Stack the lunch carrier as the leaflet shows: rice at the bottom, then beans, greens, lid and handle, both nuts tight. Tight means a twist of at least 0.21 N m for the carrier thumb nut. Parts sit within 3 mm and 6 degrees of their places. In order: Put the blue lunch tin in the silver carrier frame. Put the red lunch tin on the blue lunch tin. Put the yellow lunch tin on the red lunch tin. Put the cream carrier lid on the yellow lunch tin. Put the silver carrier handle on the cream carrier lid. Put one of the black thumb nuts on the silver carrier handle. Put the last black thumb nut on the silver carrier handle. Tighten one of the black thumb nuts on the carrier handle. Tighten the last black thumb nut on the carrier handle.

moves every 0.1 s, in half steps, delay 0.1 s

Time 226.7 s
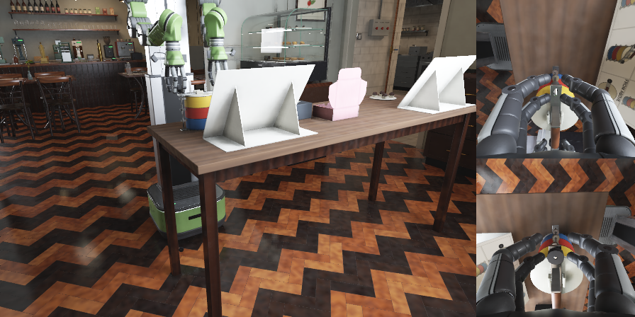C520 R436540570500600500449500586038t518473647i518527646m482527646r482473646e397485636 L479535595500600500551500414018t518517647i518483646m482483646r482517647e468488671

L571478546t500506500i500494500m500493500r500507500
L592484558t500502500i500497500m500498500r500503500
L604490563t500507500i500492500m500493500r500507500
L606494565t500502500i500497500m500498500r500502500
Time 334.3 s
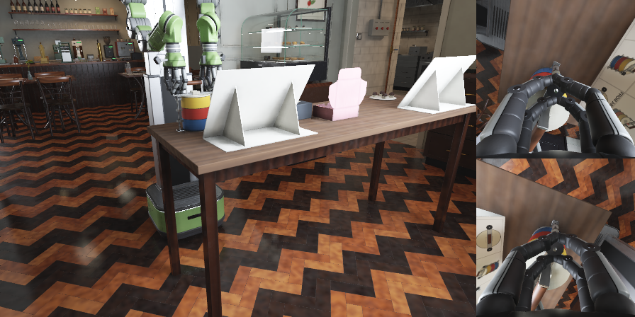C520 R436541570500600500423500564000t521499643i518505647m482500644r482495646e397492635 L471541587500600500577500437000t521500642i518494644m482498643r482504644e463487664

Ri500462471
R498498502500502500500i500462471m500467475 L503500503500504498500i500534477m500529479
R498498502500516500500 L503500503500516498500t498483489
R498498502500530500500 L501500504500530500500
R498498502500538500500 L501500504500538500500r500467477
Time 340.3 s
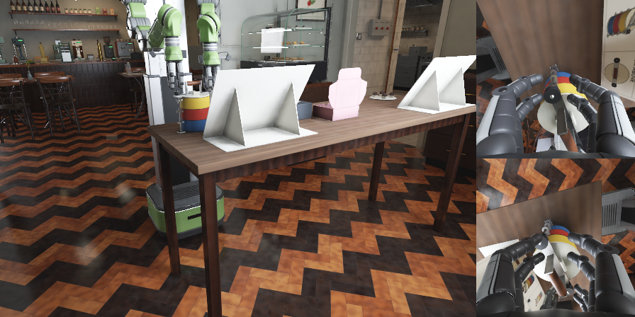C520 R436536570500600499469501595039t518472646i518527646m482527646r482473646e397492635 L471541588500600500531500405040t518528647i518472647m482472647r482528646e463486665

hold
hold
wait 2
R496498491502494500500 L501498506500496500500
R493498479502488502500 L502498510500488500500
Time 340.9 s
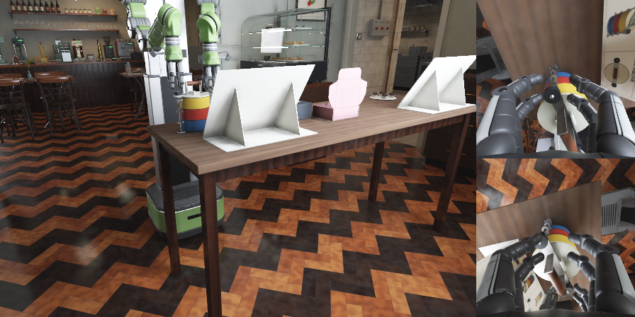C520 R436535570500600499468501595039t518472646i518527646m482527646r482472646e397491634 L471541588500600500532500405040t518528647i518472647m482472647r482528646e463487665

R491498469500474502500 L503500514500474500500
R492498465500460500500 L501500516500460500500
R499498466500444498500 L500498518500444500500
R504502471498434500500 L496498517500434500500
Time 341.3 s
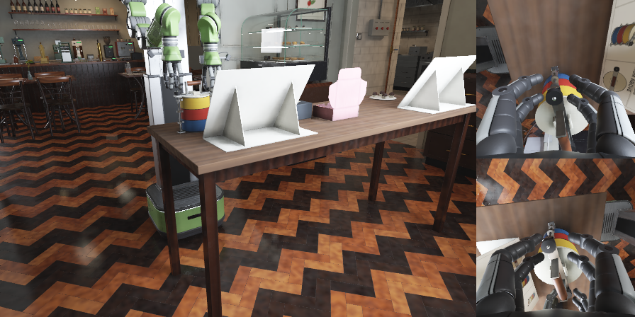C520 R434536563500600501449499586039t518472646i518527646m482527646r482472646e398487628 L472541590500600500551500414040t518528647i518472647m482472647r482528646e463489667

R506508482498430500500 L493498516500430500500
R507514492498432498500 L492498512500432500500
R506518499500446498500 L493500508500446500500
R504520501500462500500 L493500506500462500500
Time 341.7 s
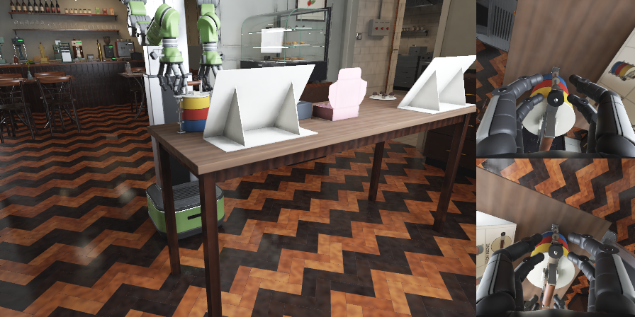C520 R436538559500600500415500552039t518472646i518527646m482527646r482472646e399486626 L470541592500600500585500448040t518528647i518472647m482472647r482528646e463491669

R504514501498478500500 L497498505500478500500
R502508502498490500500 L499498504500490500500
R500504502
hold
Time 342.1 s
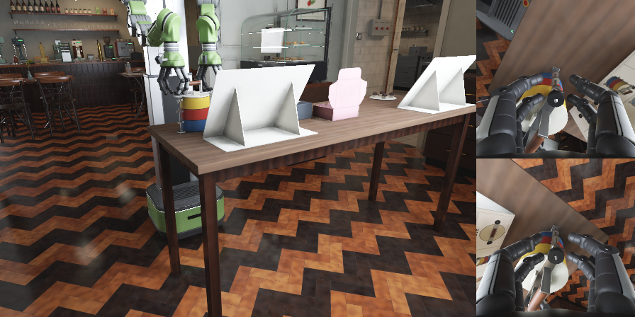C520 R436541559499600500408499540039t518472646i518527646m482527646r482472646e400486626 L470541593500600500592500460040t518528647i518472647m482472647r482528646e463492669

hold
R499498504
hold
hold
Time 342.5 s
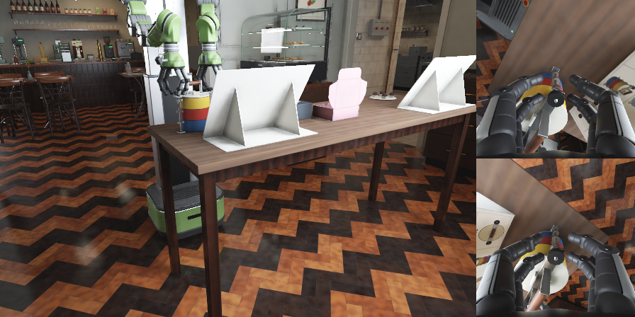C520 R436541559499600500408499540039t518472646i518527646m482527646r482472646e399486626 L470541593500600500592500460040t518528647i518472647m482472647r482528646e463492669

hold
hold
L500498502
L498498500
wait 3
R500498502500500498500t500504500i500496500m500496500r500504500 Lt500495500i500505500m500505500r500495500
Rt500507500i500493500m500493500r500507500 L502498502500498502500t500492500i500508500m500508500r500493500
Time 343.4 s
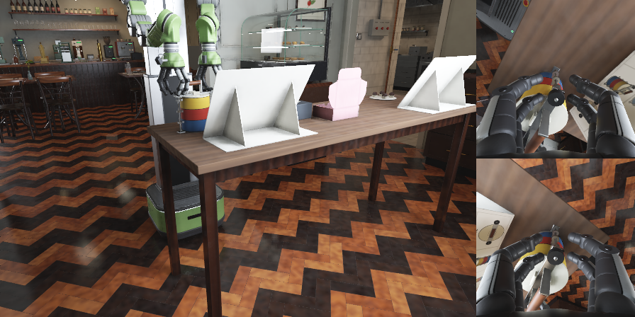C520 R436541559499600500408499540039t518473646i518527646m482527646r482472646e399486626 L469541592500600500592500460040t518528647i518472647m482472647r482528646e462492669

R498498502t500511500i500489500m500489500r500511500 Lt500489500i500511500m500511500r500489500
Rt500506499i500491498m500490498r500509498 Lt500493498i500511497m500511497r500489497
Rt500500501i500499500m500500501r500500501 Lt500499500i500501500m500501500r500499500
Rt500502501i500498501m500501500 L499498504t500499500i500502500m500504499r500497499
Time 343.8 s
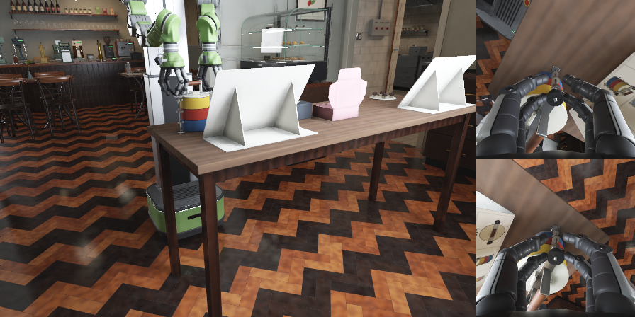C520 R436541559500600500408500540018t518482646i518517645m482520647r482480646e399486626 L470541592500600500592500461017t518517646i518484645m482480647r482520646e463491668

Rt500510497i500487496m500484494r500516495 Lt500488496i500515494m500520492r500481493
Rt500521490i500471486m500468485r500531485 Lt500477490i500531485m500534483r500467484
Rt500523487i500468480m500462479r500537479 Lt500476487i500532480m500539477r500461478
Rt500510494i500485491m500469485r500530485 Lt500488494i500517491m500533483r500467484
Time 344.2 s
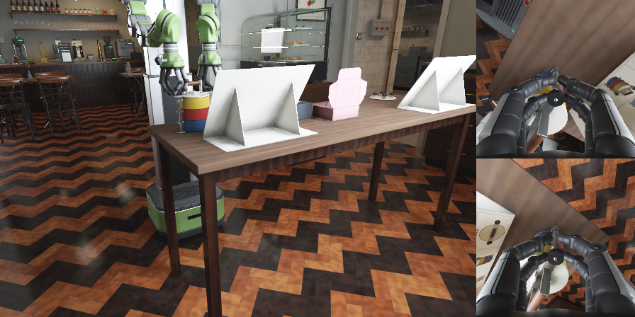C520 R436541559500600500408500540000t518493642i518504641m482519646r482481646e399486626 L470541592500600500592500461000t518507642i518497641m482482646r482519646e463491668

Rt500512493i500482490m500465481r500535482 Lt500487492i500519489m500536480r500464481
Rt500515492i500479488m500462478r500537479 Lt500484491i500521487m500539478r500461478
Ri500479487m500461478r500538479 L500496502i500522486m500539477
Rt500515491i500479486r500538478
Lt500484490
R500496502
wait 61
R499496504500512500500 L502496502500512500500
R497496505500524500500 L504496501500524500500
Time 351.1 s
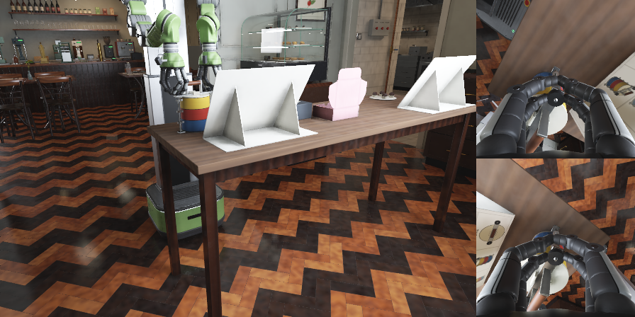C520 R436541559500600500408500540000t518493642i518503640m482518646r482481646e399486626 L470541592500600500592500461000t518507642i518497640m482482646r482519646e463491668

R495496505500530500500 L504498501498530500500
R495496505500526500500 L502498502498526500500
R497496505500516500500 L501496504500516500500
Lm500539477
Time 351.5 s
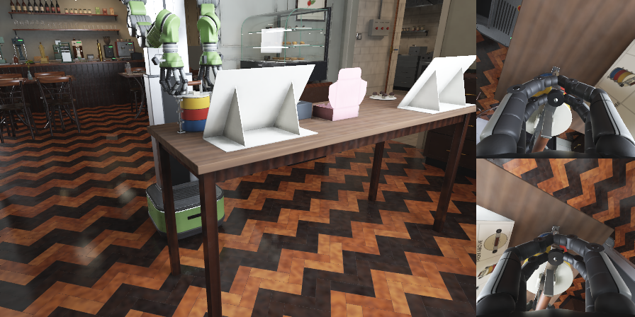C520 R436541559500600500416500555000t518493642i518503640m482518646r482481646e399487627 L470541592500600500584500445000t518507642i518497640m482482646r482519646e463491668

hold
hold
hold
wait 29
R499496504498516498500 L501498504498516500500
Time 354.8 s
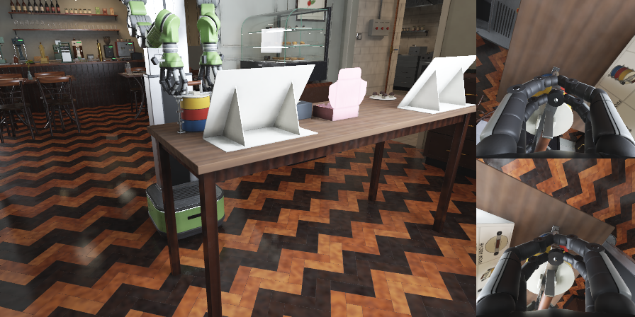C520 R436541559500600500418500557000t518493642i518503640m482518646r482481646e399487627 L471541592500600500582500443000t518507642i518497640m482482646r482519646e463491668

R497496505498528498500 L502498502500528500500
R497496505500528500500 L502496502500528500500
R497496505500522500500 L502496502500522500500
R499496504500516500500 L500498502498516500500r500460477
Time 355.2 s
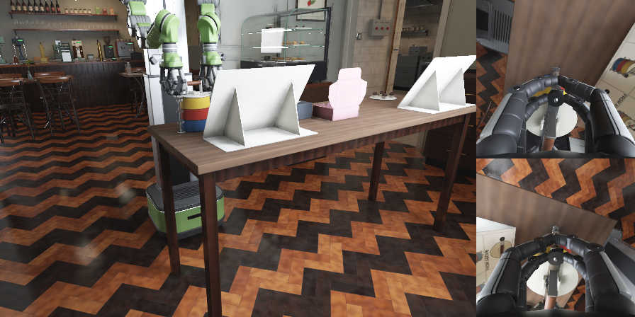C520 R435541559500600500427500568000t518493642i518503640m482519646r482482646e398489628 L471541591500600500573500432000t518507642i518497640m482482646r482519646e463490668

L500496502500510500500
R498496502500504500500
hold
L499498504
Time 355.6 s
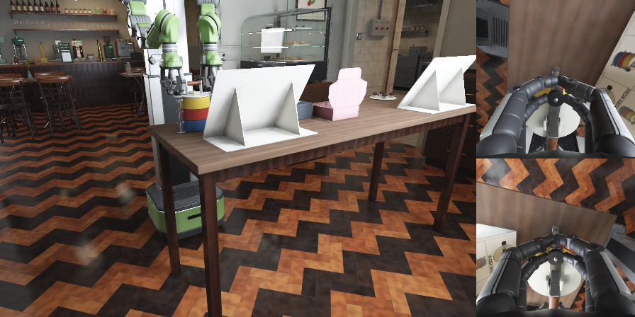C520 R435541560500600500431500572000t518493642i518503640m482518646r482481646e398489628 L471541591500600501569500428000t518507642i518497640m482482646r482519646e463489667

hold
hold
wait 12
R499496504500514500500 L500496502498514500500
R497496505500526500500 L502496502498528500500
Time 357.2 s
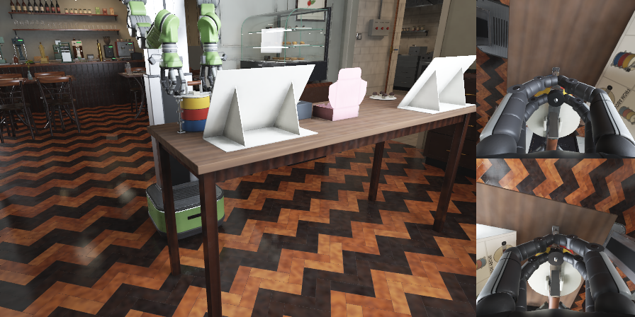C520 R435541560500600500433500574000t518493642i518503640m482518646r482482646e398489628 L471541591500600500568500426000t518507642i518497640m482482646r482519646e463490667

R497496507500528500500 L502496500500530502500
R497496505500524498500 L500496500500522502500
R499496504500516498500 L500496502500514500500
R499496504500508500500m500461477 L500496502500508500500
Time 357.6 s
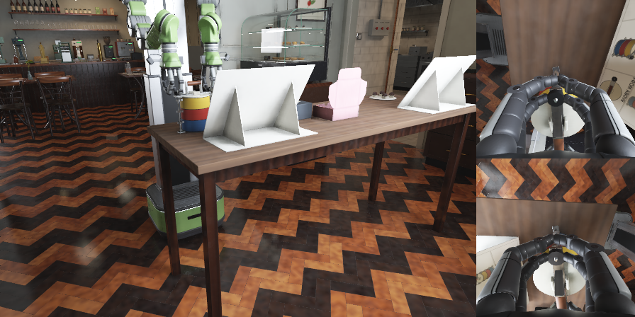C520 R434541560500600500445500584000t518493642i518503640m482519646r482482646e398490628 L472541590500600500555501417000t518507642i518497640m482482646r482519646e464489667

R500496502500504500500 L498496502500506500500
hold
hold
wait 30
R499496504500514500500 L500498502498514500500
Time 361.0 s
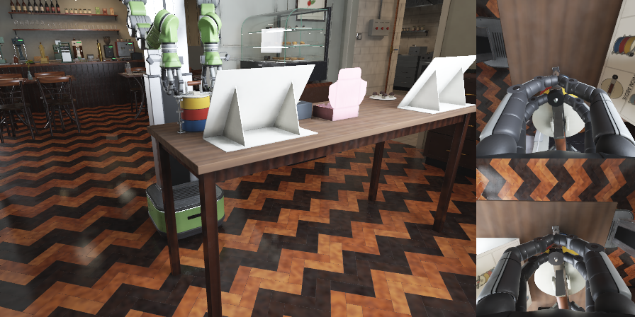C520 R434541560500600500446500584000t518493642i518503640m482519646r482482646e398490628 L472541590500600501553501415000t518507642i518497640m482482646r482519646e464489667

R497496507500526500500 L502498500498526500500
R497496507498528500500 L502496500500528500500
R499496506498524500500 L500496500500522500500
R499496504500516500500 L500496502500514500500
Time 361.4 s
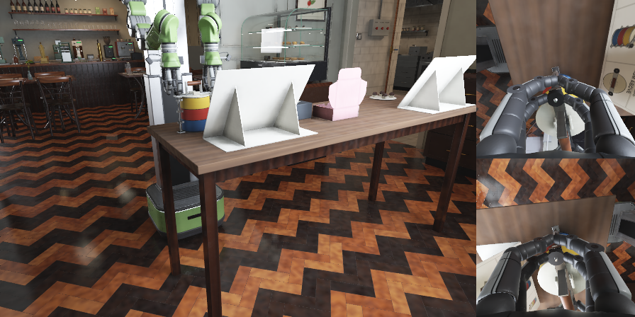C520 R434541561500600500458500591000t518493642i518503640m482519646r482482646e398490629 L472541590500600500542500409000t518507642i518497640m482482646r482519646e464488666

L500496502500508500500
R500498502500504498500
hold
hold
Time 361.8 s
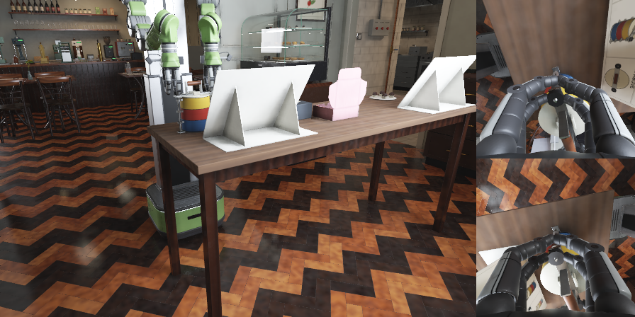C520 R434541561500600500464500593000t518493642i518503640m482519646r482482646e397491629 L472541590500600501536501407000t518507642i518497640m482482646r482519646e464488666

R500496502500502500500
hold
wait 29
R499496504500516500500 L500498502500514500500
R499496506500528500500 L500498500500526500500
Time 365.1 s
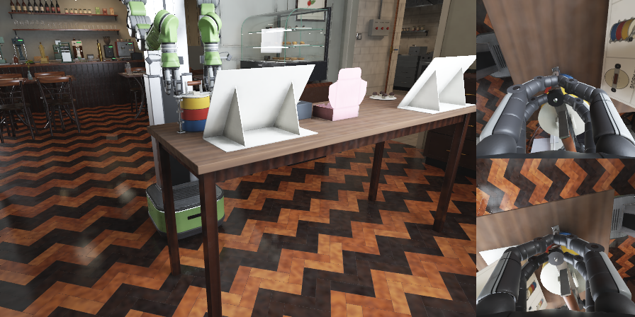C520 R434541561500600500464500593000t518493642i518503640m482519646r482482646e397491629 L472541590500600501536500407000t518507642i518497640m482482646r482519646e464487666

R499496506500530500500 L500496500500528502500
R499496506500522500500 L500496500498522502500
R499498504500514500500i500481488m500463479r500535480 L500496502498514500500t500485491m500537478r500462478
R499496504498510500500m500463478
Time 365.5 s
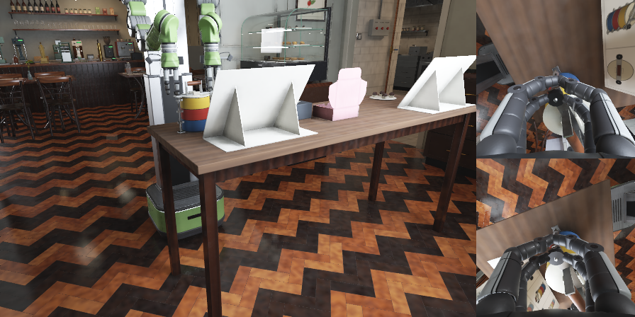C520 R434541562500600500481500598000t518493642i518502640m482517645r482483645e397492629 L472541589500600500520500402000t518507642i518498640m482484645r482518645e464487666

Rm500462478 Lr500462478
Rr500536479
R500498502 Lt500483490
hold
hold
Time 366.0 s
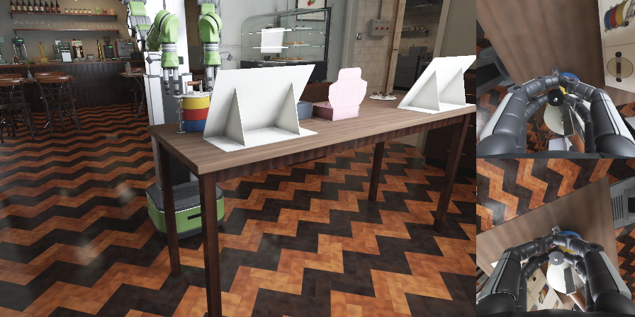C520 R434541562500600499483500599000t518492642i518502640m482519646r482482645e397492630 L472541589500600500519500402000t518508643i518498640m482483646r482519646e464487666

hold
Lr500460477
hold
L498498502
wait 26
R499498504500514498500 L500498500500516500500
R499498506500526498500 L500498498500528500500
R499498506500528500500 L500498498500530500500
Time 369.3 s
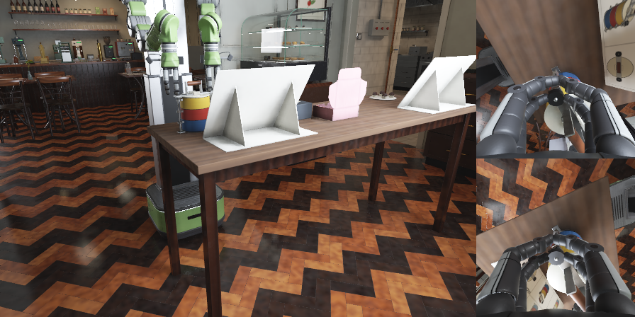C520 R434541562500600499488501599000t518492642i518502640m482519646r482482646e397492630 L472541589500600500513500401000t518508643i518498640m482482646r482519646e464486665

R499498506500522500500 L500498500500524500500
R501498504500516500500 L500498500500516500500
R501498504500510500500
L498498502500504500500m500539477
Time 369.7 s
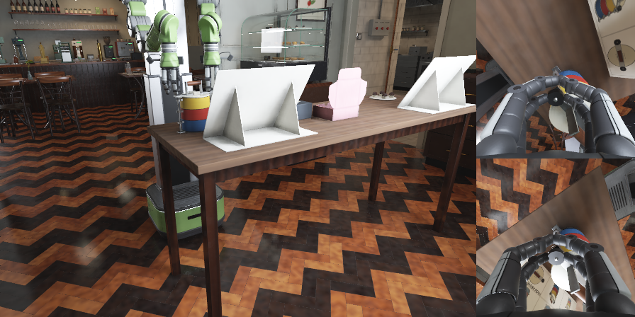C520 R434541563500600500502500600000t518492642i518502640m482519646r482482646e397493630 L472541588500600500500500400000t518508643i518498640m482482646r482519646e464485664

hold
hold
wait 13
R500498502500504500500 L499498504500504500500
R501498504500514500500 L498498502500516500500
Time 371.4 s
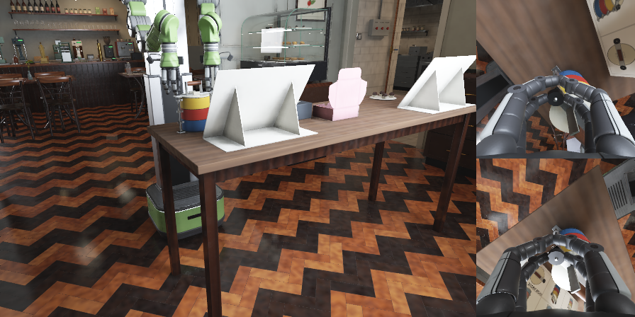C520 R434541563500600500502500600000t518492642i518502640m482519646r482482646e397493630 L472541588500600500499500400000t518508643i518498640m482483646r482520646e464485665

R501498506500526500500 L498498500500526502500
R501498506500528500500 L498498498500528502500
R501498506500522500500 L498498500500524500500
R501498504498514500500 L498498500500516500500
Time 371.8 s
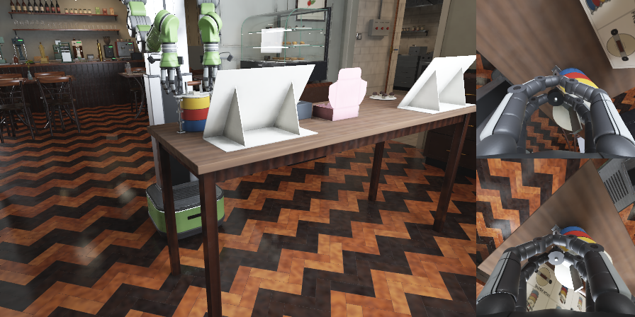C520 R434541564500600500517500598000t518492642i518502640m482519646r482482646e397493630 L472541587500600501483501402000t518508643i518498640m482482646r482520646e464484664

R501498504498510500500 L498498502500510500500
Rt501517490i500479487m500461477r500537478 Lt500482490i500521487m500539477r500461477
Lm500539477r500460477
Rt500518490i500479487
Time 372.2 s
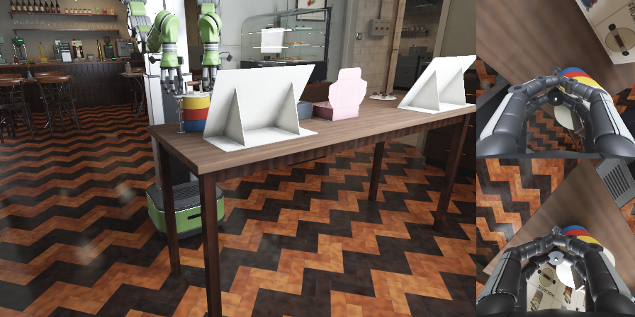C520 R434541564500600499521501598000t519492642i518501640m482518646r482483645e397494631 L472541587500600501479501402000t518508643i518499640m482483646r482518646e464484664

Rr500538478 Li500522486
Lm500540476
Lr500459476
Rm500459476
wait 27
Ri500479487
Rt500512494i500487493m500467483r500531484 Lt500488493i500513493m500532483r500466483
Rt500496501i500507503m500488495r500511496 Lt500504500i500493502m500511494r500487494
Rt500483503i500523506m500505499r500494500 Lt500517503i500477506m500494499r500504499
Rt500482503i500525506m500508500r500491500 Lt500518503i500475506m500491500r500507500
Ri500519504m500508500r500491500 Lm500490501r500508501
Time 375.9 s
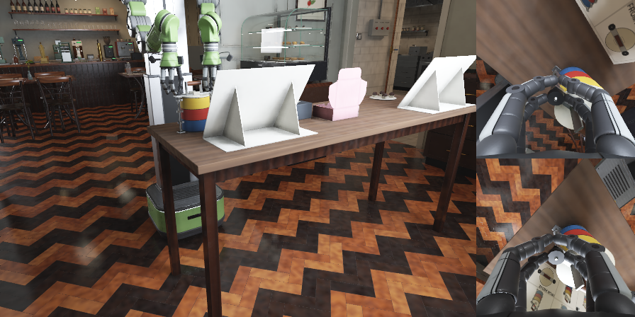C520 R434541564500600499521501598016t518482645i518514644m482522646r482479646e397494631 L472541587500600501479501402016t518518645i518486644m482480646r482522646e464484664

Rr500494501 Lm500494501
Rm500502500r500498500 Lm500498500r500503500
Rm500499500 Lr500501500
Rr500501500 Lr500499500
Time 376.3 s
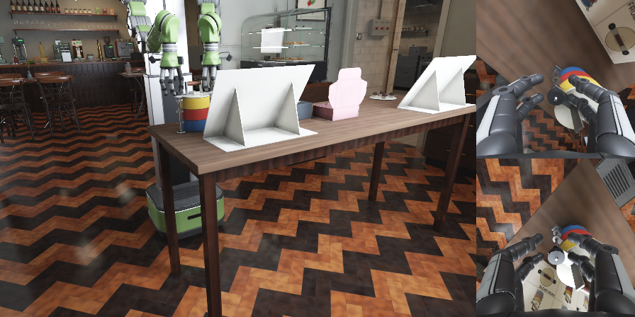C520 R434541564500600499522501598037t518473646i518527646m482527646r482473646e397494631 L472541587500600501478501402038t518527646i518473646m482473646r482528647e464484664

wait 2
R500496502502490500500 L503498503498490500500
R502494500502476500500 L505496505498476500500
R501494496502452500500 L504496511498452500500
R500498492500430500500 L501498514500430500500
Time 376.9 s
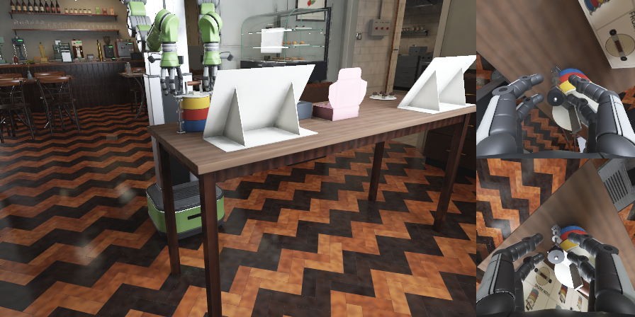C520 R434541563500600500511500599038t518473646i518527646m482527646r482473646e397493630 L473541587500600500490500401038t518527646i518473646m482473646r482527647e464485664

R502498489500410498500 L498500517500412500500
R504498489500404498500 L495500515500404500500
R506500490500408500500 L493500516500408500500
R507500492498422500500 L493500514500420500500
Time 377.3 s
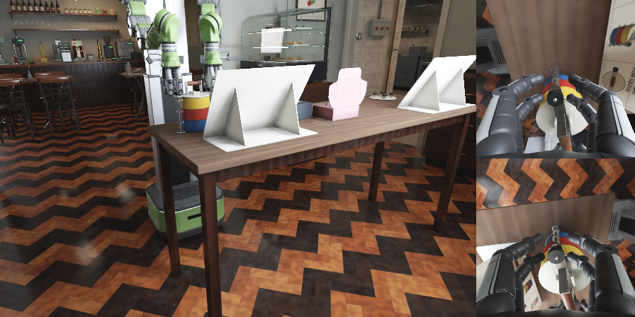C520 R435541560500600501444499583038t518473646i518527646m482527646r482473646e398489627 L472541590500600499556499417038t518527646i518473646m482473646r482527647e464489667

R505498497498444500500 L494500510500444500500
R502498502500466500500 L495500507500466500500
R502498502500484500500 L499498504500484500500
R500498502500494500500 L499498504
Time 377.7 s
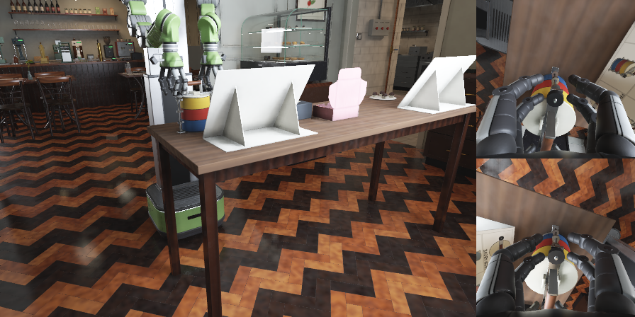C520 R436541559499600501423499564038t518473646i518527646m482527646r482473646e399487627 L471541591500600499577499436038t518527646i518473646m482473646r482527647e463490668

L500498502500498500500
hold
L501498504
hold
Rt500502500i500498500m500498500r500503500 Lt500498500i500502500m500502500r500497500
R499498504498498498500t500505500i500496500m500496500r500505500 L498496502t500495500i500504500m500504500r500495500
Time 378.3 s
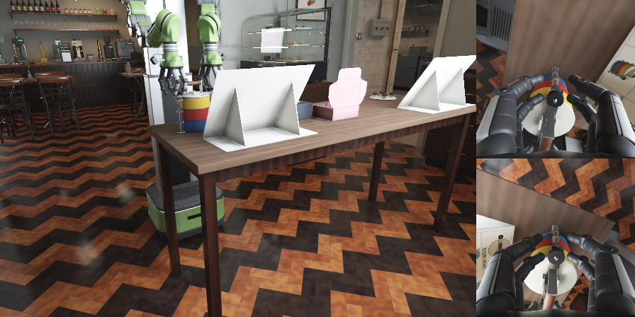C520 R436541559499600501422499563038t518473646i518527646m482527646r482473646e399487627 L471541591500600500578500438038t518527646i518473646m482473646r482527647e463491668

R499498504498496498500t500507500i500493500m500493500r500507500 L498496502500500502500t500493500i500507500m500507500r500492500
R498498502498496498500t500511500i500489500m500489500r500511500 L498496502500498502500t500489500i500511500m500511500r500489500
R500498502500496500500t500505500i500496500m500496500r500505500 L500498502500496500500t500495500i500504500m500504500r500495500
R500498502500496500500t500505500i500495500m500501500r500499500 L498498502500496500500t500495500i500504500m500499500r500500499
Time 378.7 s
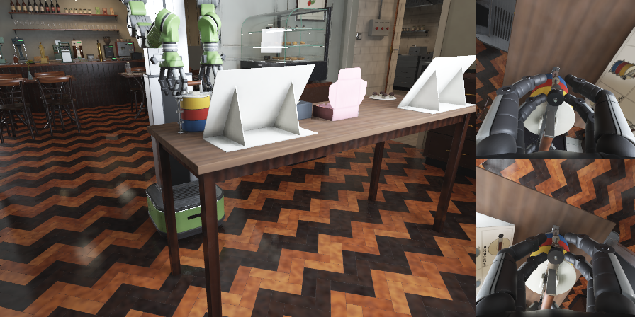C520 R436541559500600500421501561019t518483647i518518646m482521647r482480647e399488627 L471541591499600500579500438020t518517646i518482646m482479647r482521648e463490668

R500500502500496500500t500505500i500495500r500499499 L499500504500496500500t500495500i500504500m500500499
R498500502 Lr500500499
R499498504500502500500t500505500i500495500 L500498502500502500500t500495500i500504500
R499498504500506500500t501505500i500495500 L500498502500506500500t500495500i500504500m500499500
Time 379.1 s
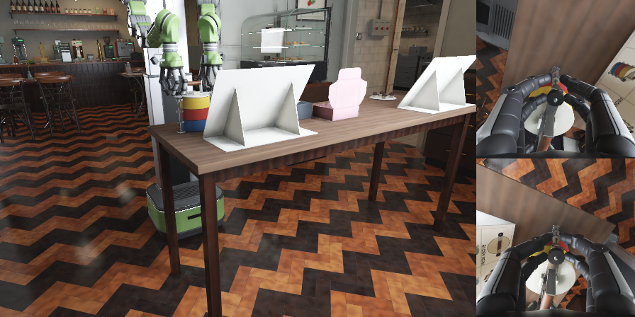C520 R436541559500600500420500560009t518488646i518514646m482522647r482479647e399488627 L471541591500600500580500440010t518512646i518486646m482479646r482522647e463490668

R499498504498508500500t501505500i500495500 L500498502500508500500t500495500i500504500
Rt500505500i500495500 L501498504t500495500i500504500
R499498504500502500500i500495500 Lt500496500i500504500
Rt500501500i500499500m500499500r500501500 Li500504500
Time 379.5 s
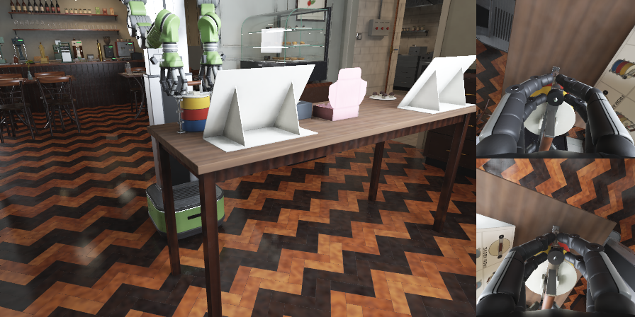C520 R435541559500600499422501563000t518494647i518509647m482522647r482478647e398488628 L471541591500600500577500437000t518506647i518490646m482478646r482522647e463490668

Rt500508496i500489494m500488496r500512496 Li500505500
Rt500517490i500476485m500474489r500526489 Li500501500m500501500
Rt500525484i500465475m500463480r500538480 Lt500492496i500511495m500511497r500488497
R500496502t500526483i500463474m500462479r500539478 Lt500482490i500525486m500526490r500474489
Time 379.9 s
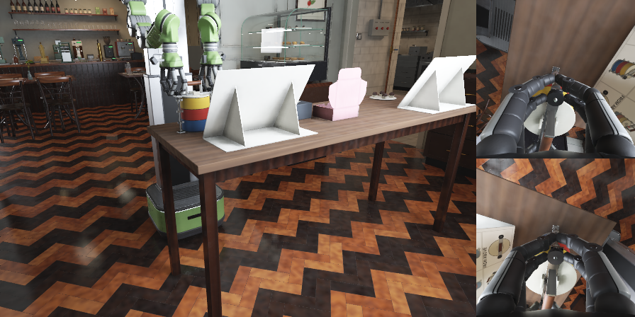C520 R435541559500600500422500563000t518496646i518506645m482519646r482480646e398488627 L471541591500600500577500437000t518505647i518492647m482478646r482521647e463490668

Ri500464474r500539478 Lt500474483i500536475m500537481r500462480
Lt500473482i500537473m500538478r500461477
Li500537473
hold
Lm500537479
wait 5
R497496505500510500500 L502496502500512500500
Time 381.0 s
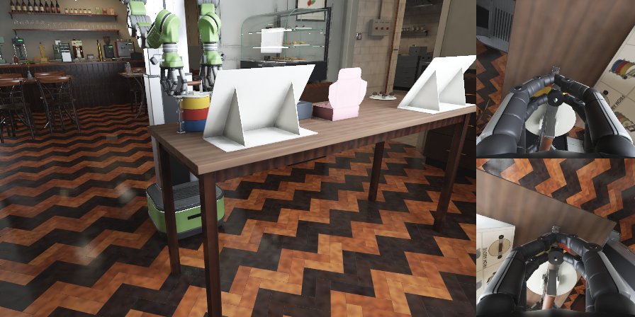C520 R435541559500600500422500563000t518497645i518506645m482519646r482481646e399488627 L471541591500600500577500437000t518502645i518493646m482481646r482519646e463490668

R497496505500522500500 L502496502500522500500
R497496505500524500500 L502496502500522500500r500462478
R497496505500518500500 L502496502498518500500
R497496505500512500500m500462478 L502496502498512500500
